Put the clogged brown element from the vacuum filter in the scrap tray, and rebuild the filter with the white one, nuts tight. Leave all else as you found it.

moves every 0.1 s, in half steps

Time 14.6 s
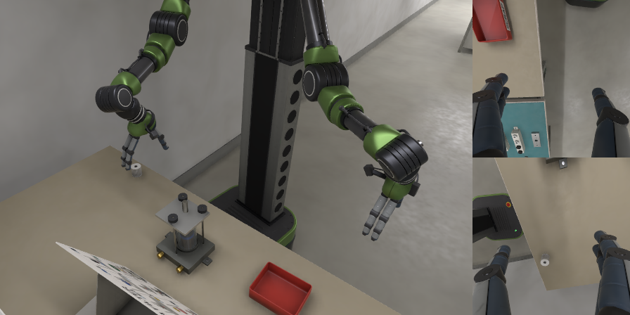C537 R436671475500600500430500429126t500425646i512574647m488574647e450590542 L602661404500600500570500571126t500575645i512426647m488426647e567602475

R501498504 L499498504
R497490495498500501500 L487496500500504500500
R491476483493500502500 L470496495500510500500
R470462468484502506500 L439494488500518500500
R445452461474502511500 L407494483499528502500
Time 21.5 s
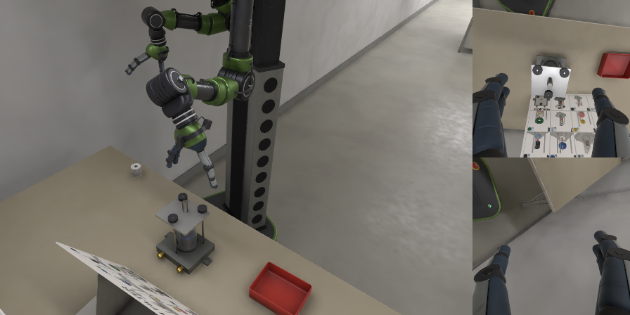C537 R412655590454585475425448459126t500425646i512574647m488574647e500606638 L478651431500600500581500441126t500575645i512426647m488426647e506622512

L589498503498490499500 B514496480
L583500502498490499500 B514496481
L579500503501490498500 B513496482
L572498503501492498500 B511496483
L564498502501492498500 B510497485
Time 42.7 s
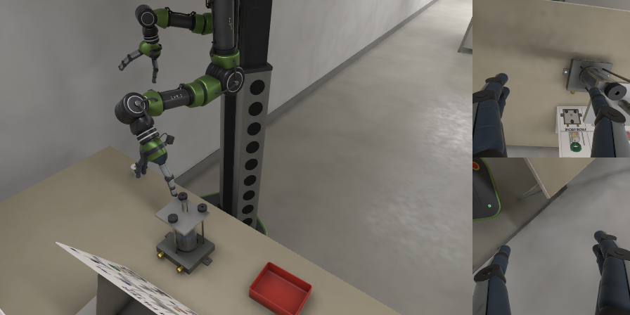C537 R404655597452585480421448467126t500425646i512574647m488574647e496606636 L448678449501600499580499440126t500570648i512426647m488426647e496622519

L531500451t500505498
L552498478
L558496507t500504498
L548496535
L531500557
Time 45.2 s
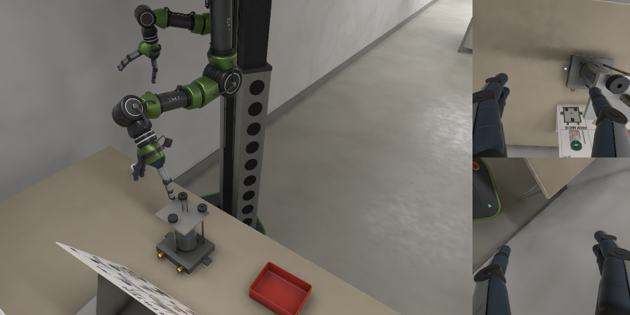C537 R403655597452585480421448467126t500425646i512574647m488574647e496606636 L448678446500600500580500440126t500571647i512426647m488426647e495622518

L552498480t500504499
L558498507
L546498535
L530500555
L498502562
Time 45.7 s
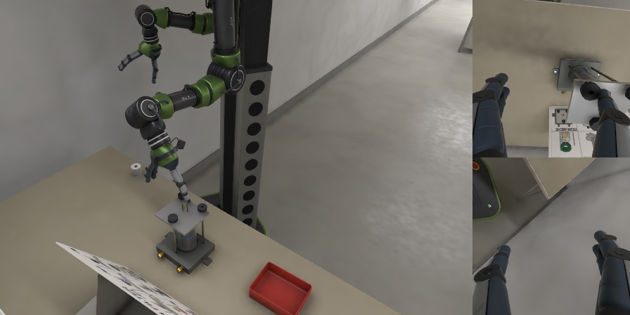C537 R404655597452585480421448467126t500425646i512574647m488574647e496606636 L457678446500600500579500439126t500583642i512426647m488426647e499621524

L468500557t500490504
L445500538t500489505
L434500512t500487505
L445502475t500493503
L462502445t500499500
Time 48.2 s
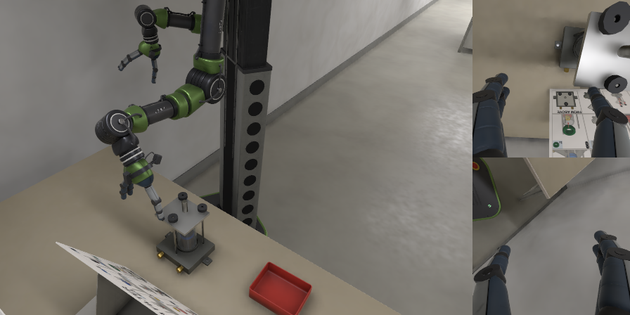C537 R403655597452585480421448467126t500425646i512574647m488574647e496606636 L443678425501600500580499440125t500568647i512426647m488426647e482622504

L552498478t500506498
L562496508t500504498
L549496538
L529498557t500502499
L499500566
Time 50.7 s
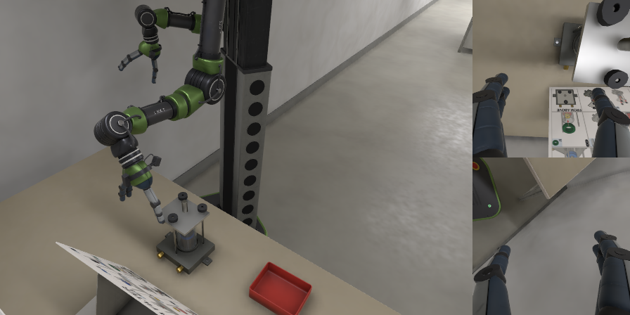C537 R404655597452585480421448467126t500425646i512574647m488574647e496606636 L443678424500600500580500440126t500575645i512426647m488426647e482621503

L536500477
L553500484
L559498505
L549498533
L532500555
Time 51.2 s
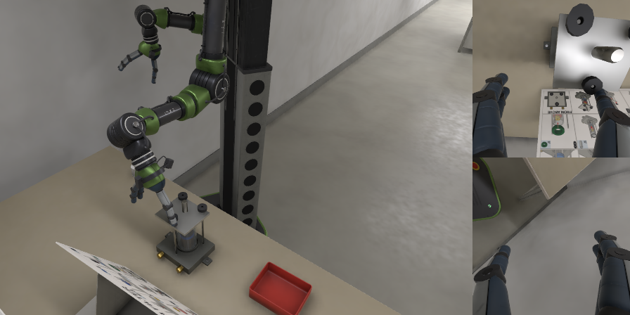C537 R404655596452585480421448467126t500425646i512574647m488574647e496606636 L452678423500600499579500439126t500580643i512426647m488426647e485622506

L501500565
L472500560t500492504
L446498534t500488507
L432500503t500484508
L439502465t500482508
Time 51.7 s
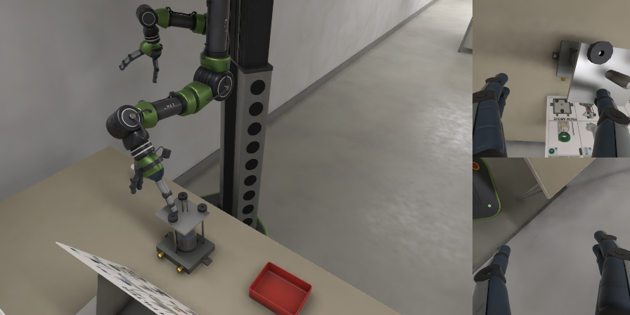C537 R405654598451585480422447467126t500425646i512574647m488574647e496606636 L448677432501600499582498442126t500578644i512426647m488426647e487622510

L456502439t500485506
L494506436t500496502
L528502448t500504498
L552498478t500507497
L562494508
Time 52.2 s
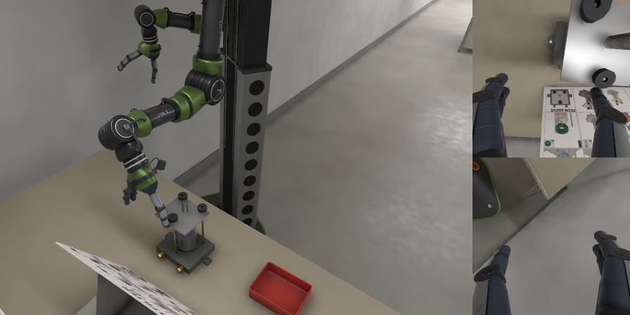C537 R404655596452585480421448467126t500425646i512574647m488574647e496606635 L448678421500600500580500440126t500573646i512426647m488426647e483621503

L549496538
L529498557
L500502565
L470500558t500492504
L445500532t500488506
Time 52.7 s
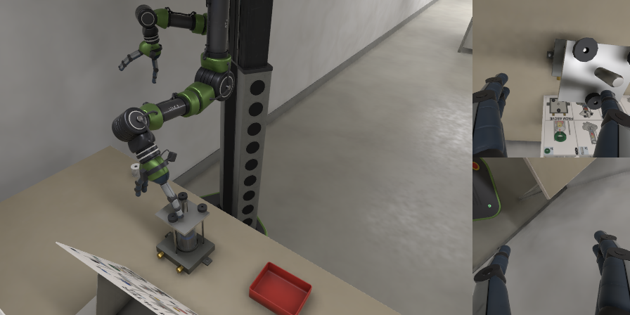C537 R404654597451585480422447467126t500425646i512574647m488574647e496606636 L452678430501600499580499440126t500586640i512426647m488426647e488622511

L432500503t500484508
L437500467t500483508
L456500439t500487505
L496504436t500497501
L530500448t500504498
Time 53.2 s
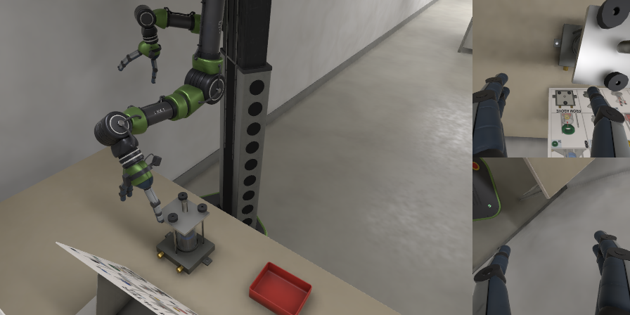C537 R403655597452585480421448467126t500425646i512574647m488574647e496606636 L444678423500600500580500440125t500568648i512426647m488426647e482622504

L552498478t500507497
L560496508
L549496538
L529498557
L499502566
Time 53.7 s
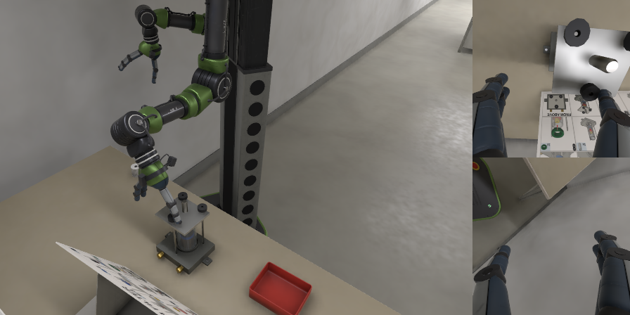C537 R404654597452585480422448467126t500425646i512574647m488574647e496606636 L454678426500600500579500439126t500584641i512426647m488426647e486622508

L470500560t500492504
L444500533t500488506
L432500503t500484508
L439500465t500484507
L456500439t500487505
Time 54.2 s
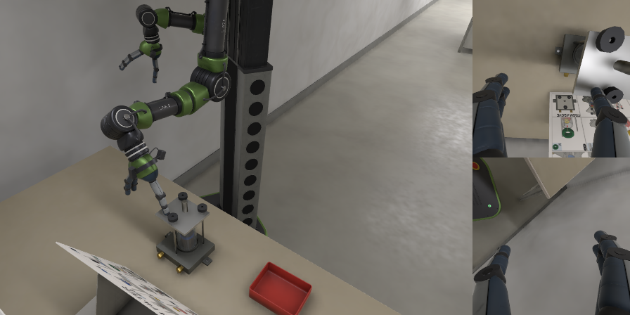C537 R404655598452585480421447467126t500425646i512574647m488574647e496606636 L444677429501600499581499441126t500571647i512426647m488426647e485622508

L497504439t500499501
L529500450t500505498
L552498478
L560496508t500504498
L550496536
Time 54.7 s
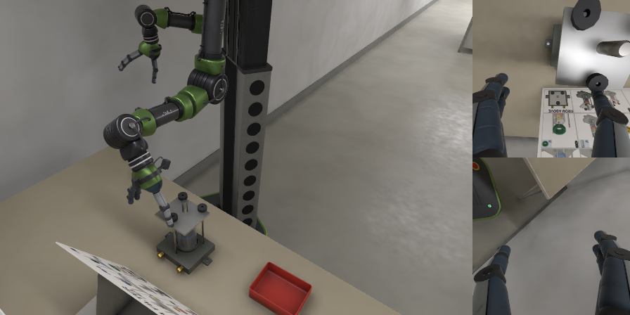C537 R404654597452585480421448467126t500425646i512574647m488574647e496606636 L450678421499600499579500439126t500575645i512426647m488426647e484622504

L530498555
L499502566
L470500560t500492504
L446500534t500487506
L432500503t500483508
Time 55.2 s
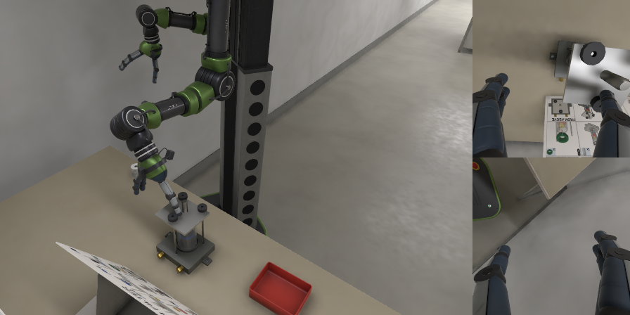C537 R405654597451585480422447467126t500425646i512574647m488574647e496606636 L450678432501600500581499441126t500581642i512426647m488426647e488622511

L437500467t500482508
L456500439t500486506
L497506439t500498501
L530502448t500505498
L552498478t500507497
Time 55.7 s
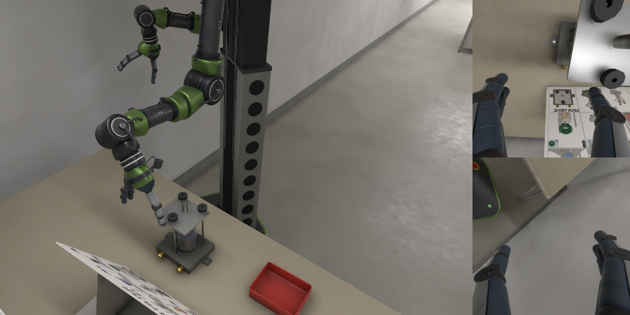C537 R403655596452585480421448467126t500425646i512574647m488574647e496606636 L446678421500600500580500440126t500571647i512426647m488426647e482621503

L560494508
L549496538
L529498557
L500502565
L466500557t500492504
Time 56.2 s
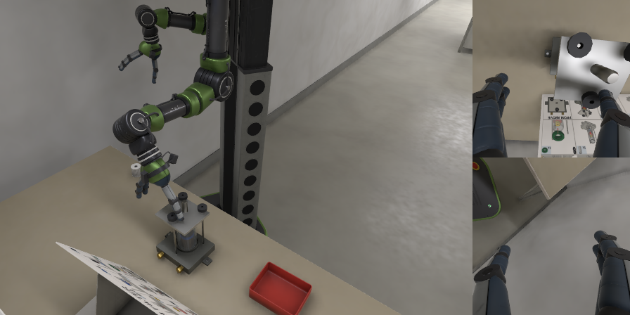C537 R404654597451585480422448467126t500425646i512574647m488574647e496606636 L453678428500600500580500440126t500583641i512426647m488426647e488622510

L443500529t500489506
L434500499t500488506
L444500464t500491504
L467502444t500496501
L503502442t500502499
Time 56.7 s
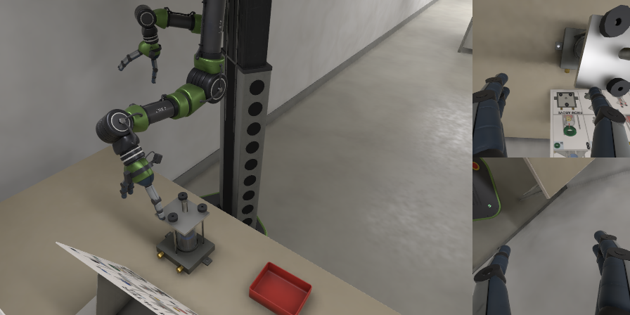C537 R403655597452585480421448467126t500425646i512574647m488574647e496606636 L443678426500600500580499440126t500570647i512426647m488426647e483622505

L533498453t500504498
L552496480
L558496507
L546498535
L528500554
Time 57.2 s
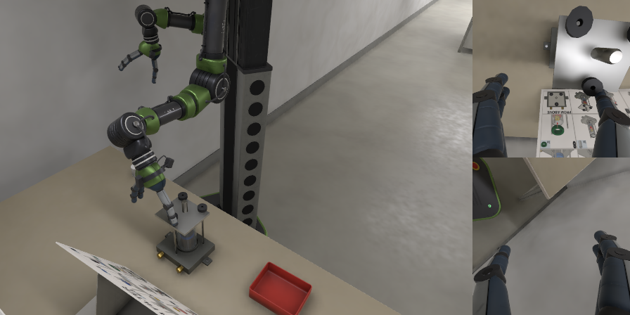C537 R404655597452585480421448467126t500425646i512574647m488574647e496606636 L452677423500600499579500439126t500580643i512426647m488426647e485622506

L500502565
L470502560t500492504
L446500534t500488506
L432500503t500485507
L441500466t500488505
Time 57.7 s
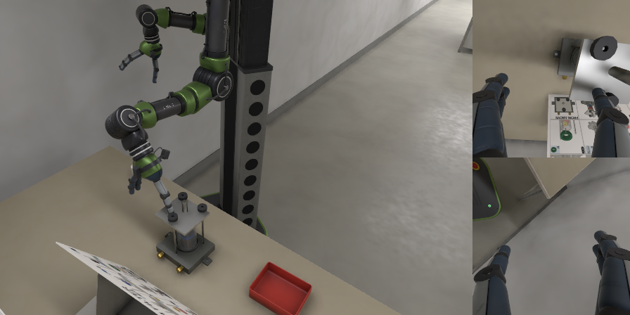C537 R404655598451585480422447467126t500425646i512574647m488574647e496606636 L446677431500600499580499441126t500573646i512426647m488426647e487622509

L463502443t500494502
L503502440t500502499
L534500450t500505498
L560496472
L569496491t500503499
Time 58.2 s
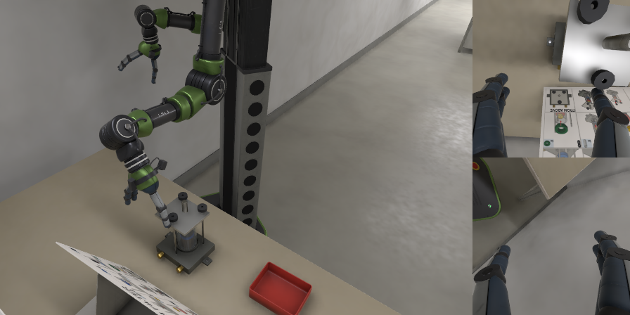C537 R404655597452585480421448467126t500425646i512574647m488574647e496606636 L449678420500600500580500440126t500574646i512426647m488426647e483621503

L554496501
hold
hold
hold
hold
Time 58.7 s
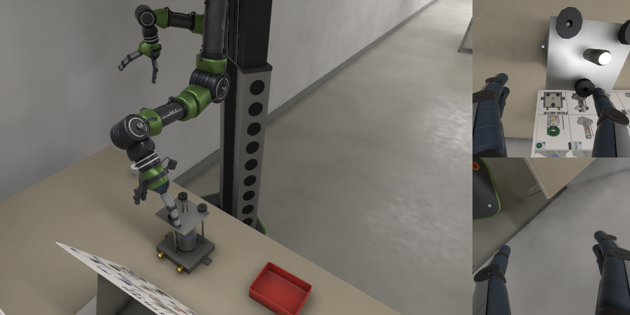C537 R404655597452585480421448467126t500425646i512574647m488574647e496606636 L454678421500600500580500440126t500575645i512426647m488426647e485622506

hold
hold
hold
L503498503
L503498503
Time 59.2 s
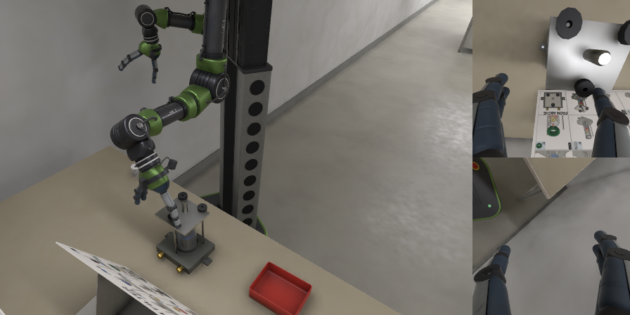C537 R404655597452585480421448467126t500425646i512574647m488574647e496606636 L454678421500600500580500440126t500575645i512426647m488426647e485622506

L503498503
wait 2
L507498498500504500500t500491500i500509500m500509500
L512498495500508500500t500488500i500512500m500512500
L517498492500512500500t500488500i500511500m500511500
L517496491500514500500t500489500i500511500m500511500
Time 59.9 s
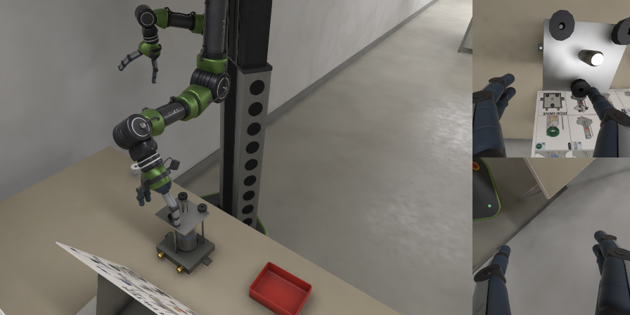C537 R404655597452585480421448467126t500425646i512574647m488574647e496606636 L456677420500600500577500437110t500564646i512437647m488437647e486622506

L518496489500514500500t500489500i500511500m500511500
L518496489500514500500t500489500i500511500m500511500
L519498491500514500500t500489500i500511500m500511500
L519498491498514499500t500489500i500511500m500511500
L519498491498514499500t500489500i500511500m500511500
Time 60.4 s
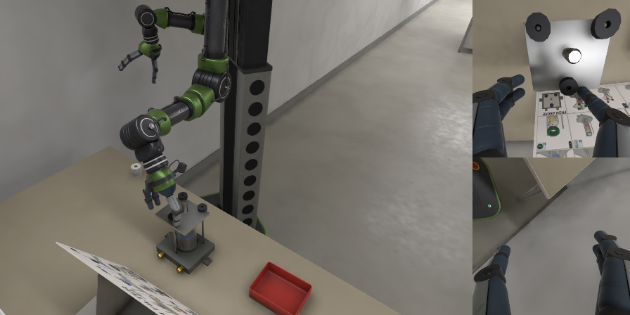C537 R404655597452585480421448467126t500425646i512574647m488574647e496606636 L460677418500600500571500429079t500549646i512452647m488452647e487622507

L517498491500514500500t500489500i500511500m500511500
L517498491500514500500t500489500i500512500m500512500
L519496491500514500500t500488500i500512500m500512500
L519496491498514499500t500489500i500512500m500512500
L517496491500512500500t500491498i500507499m500507499
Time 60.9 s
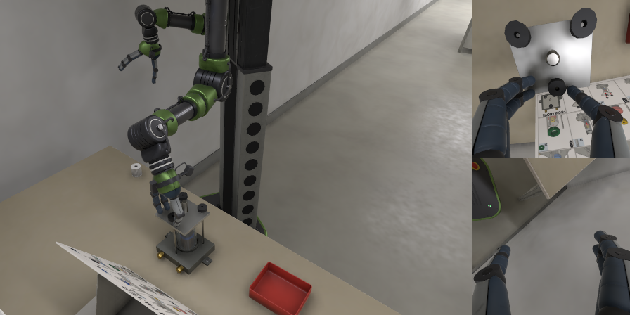C537 R404655597452585480421448467126t500425646i512574647m488574647e496606636 L464677416500600500563500422046t500532646i512469647m488469647e488622509

L512498495t500497500i500503500m500503500
L507498498500504500500t500491497i500507498m500507498
Lt500482494i500514496m500514496
Lt500496499i500504499m500504499
Lt500506502i500497501m500497501
